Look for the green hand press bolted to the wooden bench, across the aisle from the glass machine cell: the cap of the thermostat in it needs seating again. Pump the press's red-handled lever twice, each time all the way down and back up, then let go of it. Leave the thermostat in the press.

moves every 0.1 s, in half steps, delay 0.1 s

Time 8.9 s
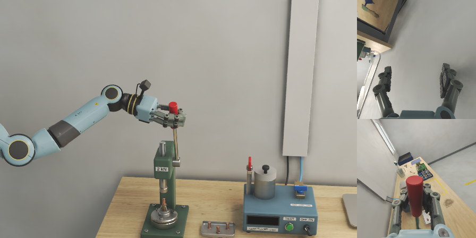C522 R499665667595522478471532410001e377681649 L295729778577554534448521583104e195693702

R493484576461498504500
R489492551476500504500
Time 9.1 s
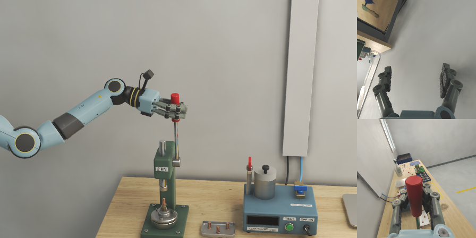C522 R500662679595519473471510405001e378679661 L295729779577554534448521583104e195693702

R485494529486500501500
R483496504500500500500
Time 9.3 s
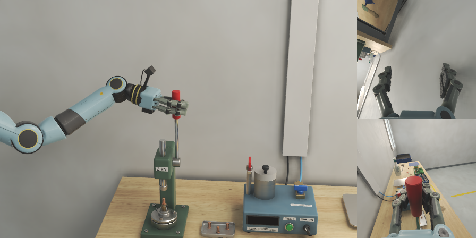C522 R501662683594518472471501404001e378678667 L296729778577554534448521583104e195693702

R482498482514500499500
R478504454530500497500
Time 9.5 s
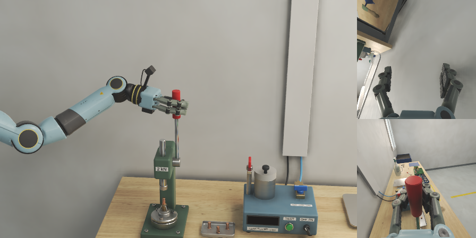C522 R501662683594517472471501404001e378678668 L296729778577554534448521583104e195693702

R475512427545500494500
R473526407557500493500
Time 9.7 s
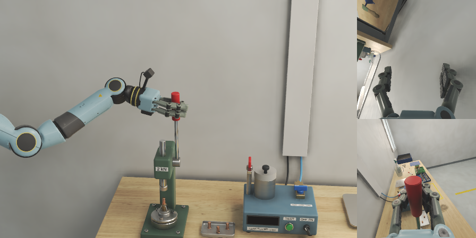C522 R500662677595519475472515405001e378679663 L296729779577554534448521583104e195693702

R472542397565500494500
R472558397569500495500
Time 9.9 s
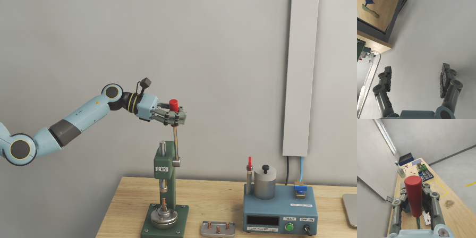C522 R499665667595521479473535411001e377681651 L296729778577554534448521583104e195693702

R471572401571500495500
R472584413571500495500
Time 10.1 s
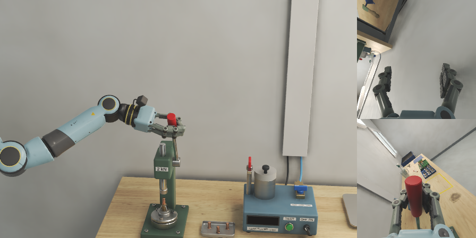C522 R498671656596523485474557422001e374681637 L296729778577554534448521583104e195693702

R475590425569500495500
R476592439565500494500
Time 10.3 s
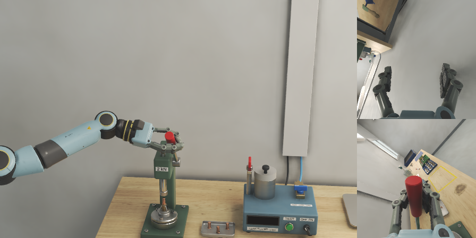C522 R497680648597523491476575439001e370680624 L295729778577554534449521583104e195693702

R476590453559500496500
R479584466553500497500
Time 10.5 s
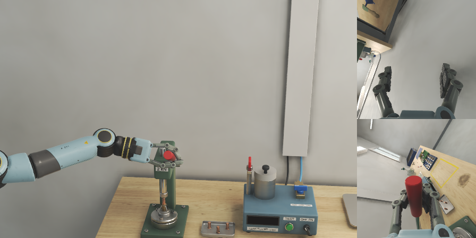C522 R496689642598522496479588457001e366679617 L295729778577554534448521583104e195693702

R480576474547500496500
R481560484534500497500
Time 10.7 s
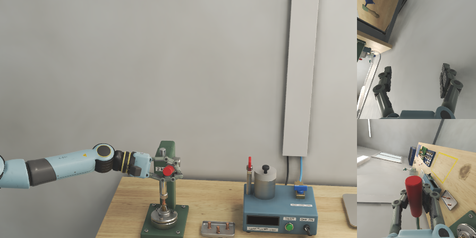C522 R496697639598520500480594474001e364681614 L295729778577554534448521583104e195693702

R481544490524500500500
R481544488520500502500
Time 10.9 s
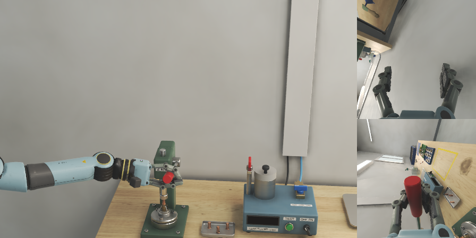C522 R496700638598519502482597481001e363682615 L295729779577554534448521583104e195693702

R481546488518500502500
hold
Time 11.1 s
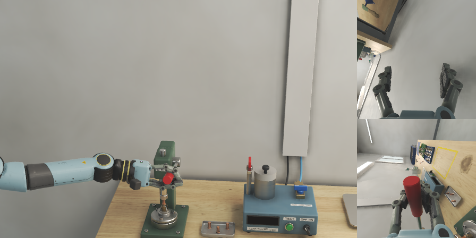C522 R496700638598518503482597484001e363682615 L295729779577554534448522583104e195693702

R481544488
hold
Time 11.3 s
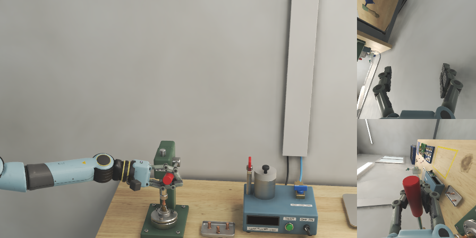C522 R496700638598518503482597486001e363682615 L295729779577554534448522583104e195693702

hold
R481526488500500504500
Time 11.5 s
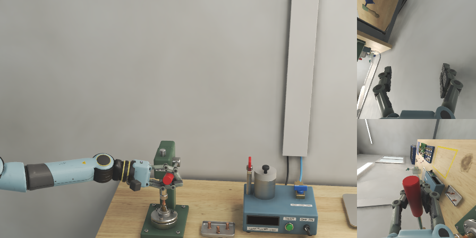C522 R496700638598518503482597486001e363682615 L295729779577554534448522583104e195693702

R482506494487500505500
R484476502469500505500
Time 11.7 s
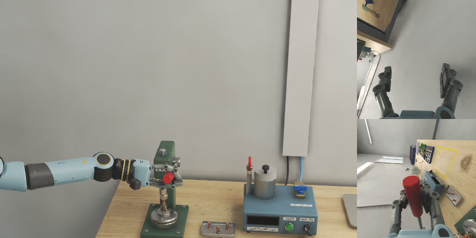C522 R496699639598520502481597484001e363682615 L295729779577554534448522583104e195693702

R485442515451500505500
R487408535437498506500
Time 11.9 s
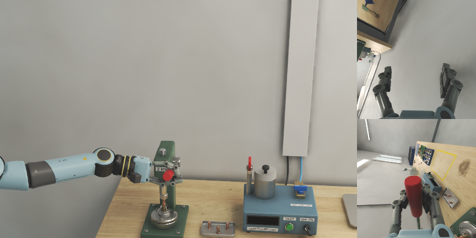C522 R496698639598521500479595477001e363681614 L296729778577554534448521583104e195693702

R489392553431498507500
R491394571429498507500
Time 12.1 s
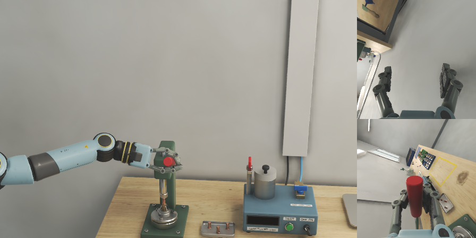C522 R496687643597524494476584452000e365680615 L296729778577554534448521583104e195693702

R494402586429498507500
R494414600431498507500
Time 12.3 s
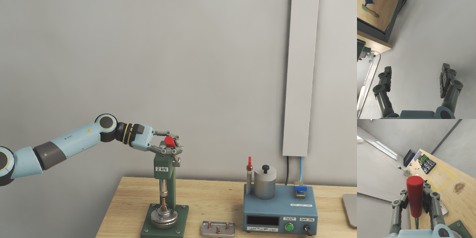C522 R497677649596525488474568432000e369680622 L296729778577554534448521583104e195693702

R495426610431498507500
R495444612435500508500
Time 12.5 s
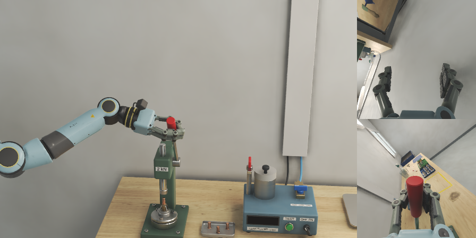C522 R498671656596524484473554420000e373681635 L296729778577554534448521583104e195693702

R496460608441500506500
R493474590453500506500
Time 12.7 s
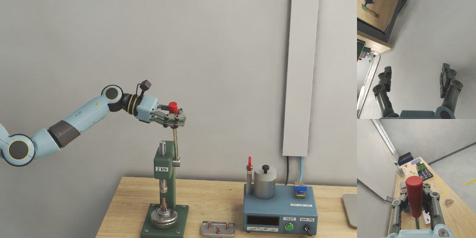C522 R500664670595521476471527408000e377681649 L295729778577554534448521583104e195693702

R489486569465498505500
R486492545478498502500
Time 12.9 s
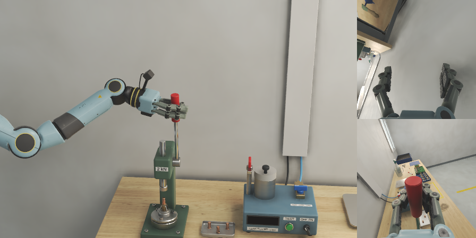C522 R501662678594519473471511405000e378679661 L296729779577554534448521583104e195693702

R485494531486498501540
R484496521492500501540
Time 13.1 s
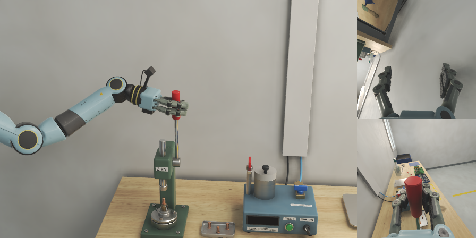C522 R501662681594518472471505404000e378678666 L296729778577554534448521583104e195693702

R487496515494500501540
R495498508496500502540
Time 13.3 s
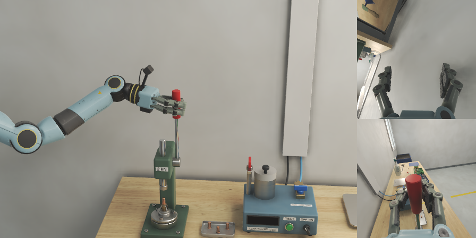C522 R499661684594518472471502404021e378678668 L295729778577554534448521583104e195693702

R504502502498500500540
R502502500500500500539
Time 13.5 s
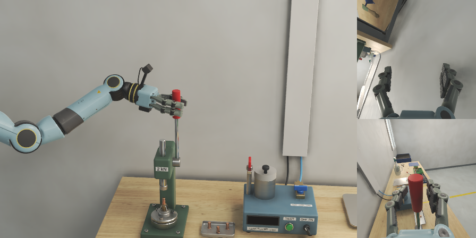C522 R499661685594517471471500404050e377678669 L295729778577554534448521583104e195693702

L498500500
hold
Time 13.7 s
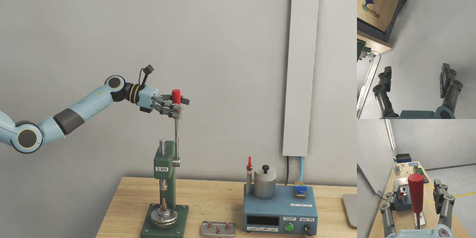C522 R499661684594517471471500404085e377678669 L295729778577554534448521583104e195693702

hold
R502500500
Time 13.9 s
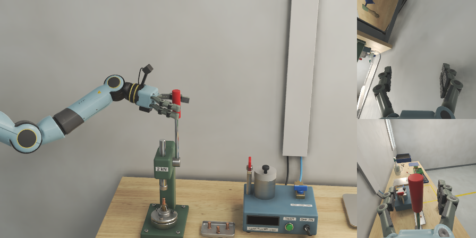C522 R499661685594517471471500404092e377678669 L295729778577554534448521583104e195693702

hold
hold
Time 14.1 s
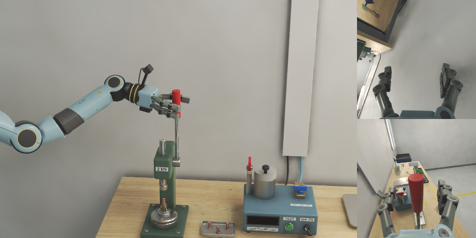C522 R499661685594517471471500404092e377678669 L295729778577554534448521583104e195693702

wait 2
R498500500
hold
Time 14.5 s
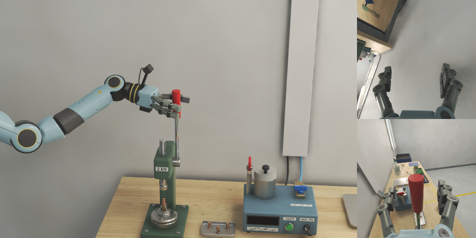C522 R499661685594517471471500404092e377678669 L295729778577554534448521583104e195693702

R498498500
hold
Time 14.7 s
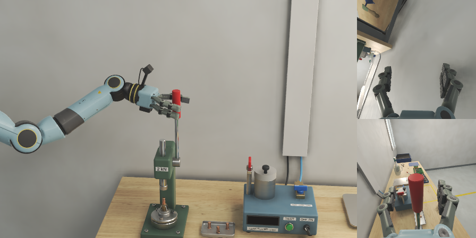C522 R499661685594517471471500404092e377678669 L295729778577554534448521583104e195693702

hold
hold
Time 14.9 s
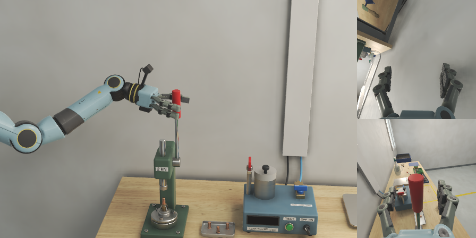C522 R499661685594517471471500404092e377678669 L295729778577554534448521583104e195693702

R486498503
R467494509
R440488516
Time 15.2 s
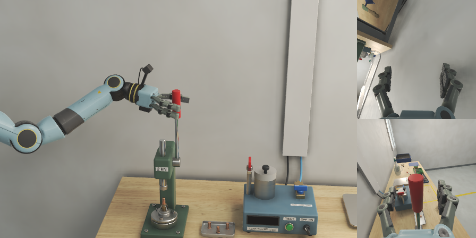C522 R498661685594517471471500404092e377679669 L295729778577554534448521583104e195693702

R419484522
R405482527
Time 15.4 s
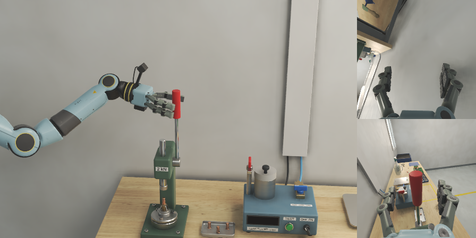C522 R493660686594517472471500404092e375682668 L295729778577554534448521583104e195693702

R401482529
R411482526
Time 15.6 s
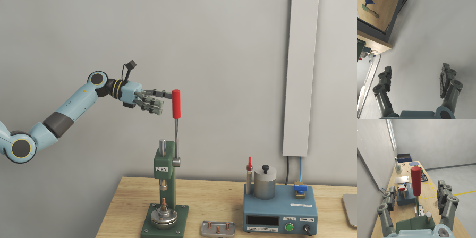C522 R483658689594517472472500404092e371687668 L295729778577554534448521583104e195693702

R428486521
R459492512
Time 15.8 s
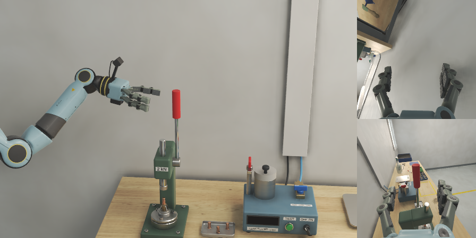C522 R476657692594517472472500404092e367691669 L295729778577554534448521583104e195693702

R483496504
hold
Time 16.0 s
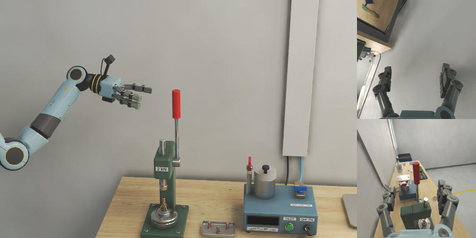C522 R469656694594517472472500404092e364693671 L295729778577554534448521583104e195693702

hold
hold
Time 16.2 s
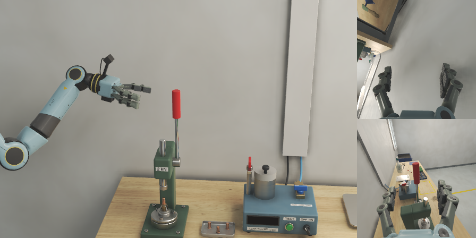C522 R468655694594517472471500404092e364693671 L295729778577554534448521583104e195693702

hold
hold
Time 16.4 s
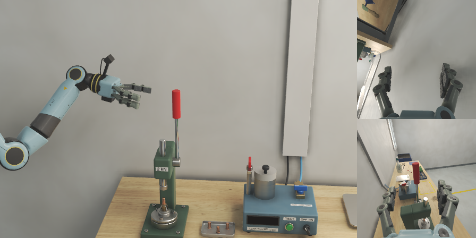C522 R468655694594517472471499404092e364693671 L295729778577554534448521583104e195693702

hold
hold
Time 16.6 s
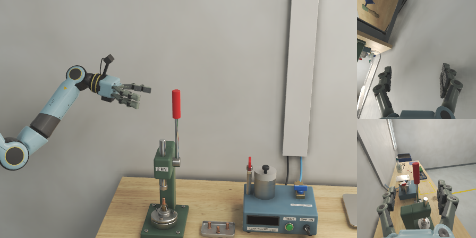C522 R468655694594517472471499404092e364693671 L295729778577554534448521583104e195693702

hold
hold
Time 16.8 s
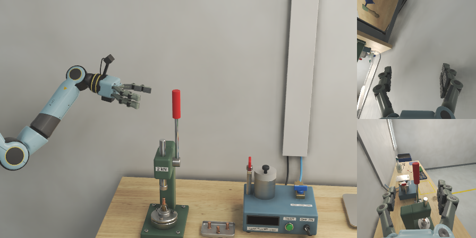C522 R468655694594517471471499404092e364693671 L295729778577554534448521583104e195693702

hold
hold
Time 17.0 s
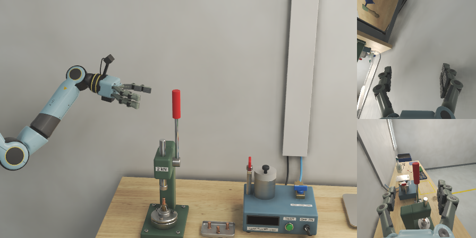C522 R468655694594517471471499404092e364693671 L295729778577554534448521583104e195693702

done
